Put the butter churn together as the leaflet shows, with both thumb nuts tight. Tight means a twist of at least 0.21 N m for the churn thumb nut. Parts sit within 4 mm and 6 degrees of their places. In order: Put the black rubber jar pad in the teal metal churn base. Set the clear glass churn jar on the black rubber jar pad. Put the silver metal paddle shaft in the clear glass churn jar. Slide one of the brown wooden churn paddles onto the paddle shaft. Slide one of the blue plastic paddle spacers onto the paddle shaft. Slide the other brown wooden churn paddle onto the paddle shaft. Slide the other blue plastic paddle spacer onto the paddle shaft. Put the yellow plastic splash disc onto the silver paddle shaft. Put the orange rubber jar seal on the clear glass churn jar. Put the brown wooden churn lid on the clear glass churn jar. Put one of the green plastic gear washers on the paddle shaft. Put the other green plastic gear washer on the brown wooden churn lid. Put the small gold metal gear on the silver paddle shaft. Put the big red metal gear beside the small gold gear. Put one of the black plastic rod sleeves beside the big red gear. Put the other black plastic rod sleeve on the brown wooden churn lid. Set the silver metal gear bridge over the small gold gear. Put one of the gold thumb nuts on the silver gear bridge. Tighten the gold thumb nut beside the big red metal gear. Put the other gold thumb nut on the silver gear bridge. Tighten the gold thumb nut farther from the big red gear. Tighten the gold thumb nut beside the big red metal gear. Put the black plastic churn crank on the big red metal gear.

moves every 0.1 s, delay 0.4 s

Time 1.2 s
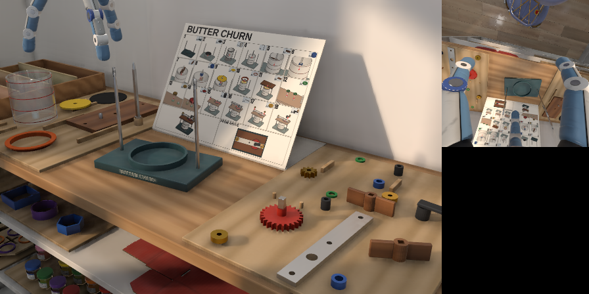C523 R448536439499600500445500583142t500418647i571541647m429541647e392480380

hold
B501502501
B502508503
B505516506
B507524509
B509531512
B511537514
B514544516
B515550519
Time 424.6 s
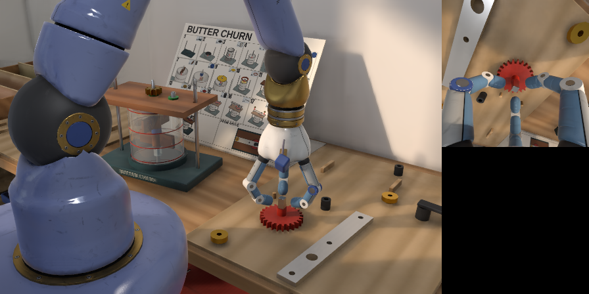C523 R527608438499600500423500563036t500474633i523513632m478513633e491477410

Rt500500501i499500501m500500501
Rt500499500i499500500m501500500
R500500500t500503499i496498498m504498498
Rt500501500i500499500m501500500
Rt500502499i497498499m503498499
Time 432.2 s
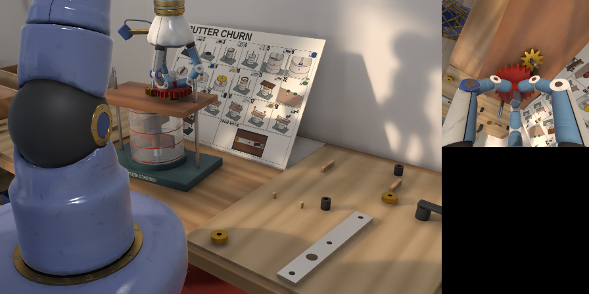C523 R476571493499600501549500587012t500485631i512507631m488507631e464474422

Ri492494494m509494493
hold
hold
hold
R500500499
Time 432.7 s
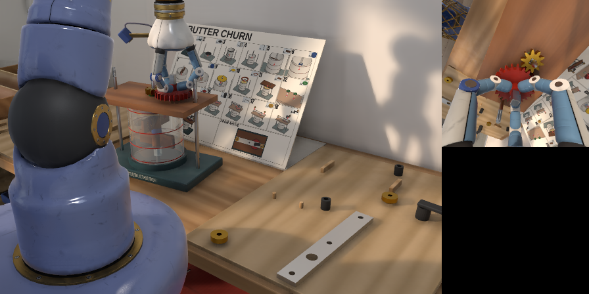C523 R475573494499600501549500587012t500485631i512507631m488507631e464474423

hold
hold
R501501500
hold
R500501500
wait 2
Rt500503498i495498497m504497497
Rt500500501i499500500m501500500
Rt500499500i501500500m499500500
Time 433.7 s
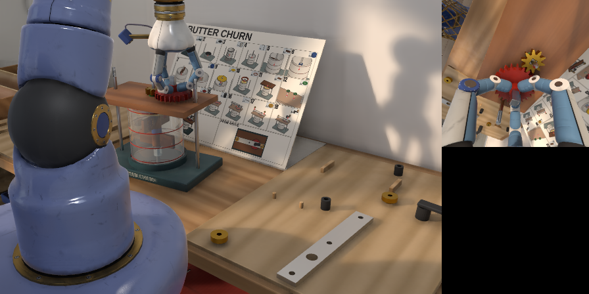C523 R476573493499600501549500587012t500485631i512506631m488506631e464474423

Rt500498500i502501500m499501500
Rt500498500i502501500m498501500
R500501500t500497500i502501500m498501500
Rt500493501i507504501m493504501
Rt500492501i508505501m492505501
Rt500492501i508506501m492505501
Rt500494501i506505501m493504501
hold
Rt500500501i501501501m499501501
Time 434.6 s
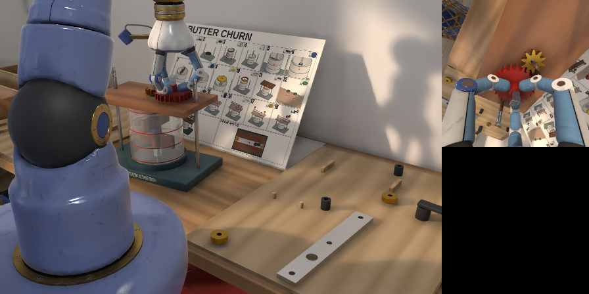C523 R476573493499600501549500587019t500481631i515508631m485508631e464474423

Rt500505500i498498500m503499500
Rt500509498i493495497m507496497
Rt500510496i489493494m511494494
R500498500t500507497
R500493500t500496502i503502503m497502503
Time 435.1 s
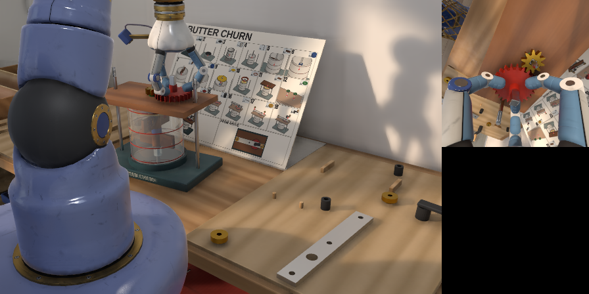C523 R476573493499600501549500587036t500473632i522513632m477513632e464474423

R500487500t500493504
R500482500t500493504i507505506m493504506
R500477499t500497501i503502502m497502502
R501474499
R508477495
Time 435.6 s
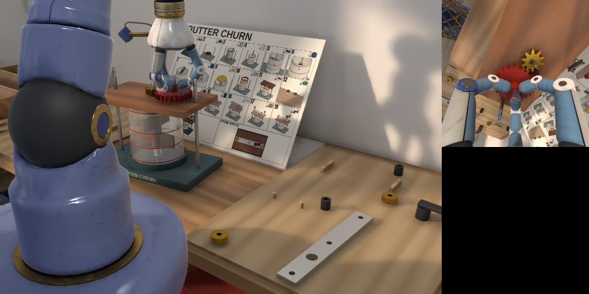C523 R476571493499600501549500587020t500481630i515509629m485509629e464474422

R518484489
R528491482t500501500
R536496478
R540500477
R540503476
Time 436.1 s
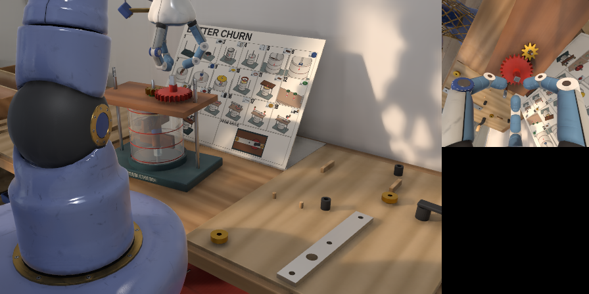C523 R478559492499600501549500587030t500476632i520512633m480512633e463472418

R538506476
R537509477500501499500
R536513478500503499500t500499500
R535517479499504500500
R534522479499504500500
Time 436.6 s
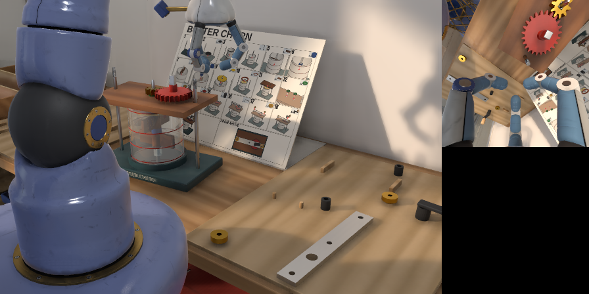C523 R498559479499600501549500587030t500477632i520512633m480512633e466469410

R533525480500504499500
R531526480500504499500i501500500m499500500
R531526480500505499500
R531527480500505500500t500499500
R531528480500504500500
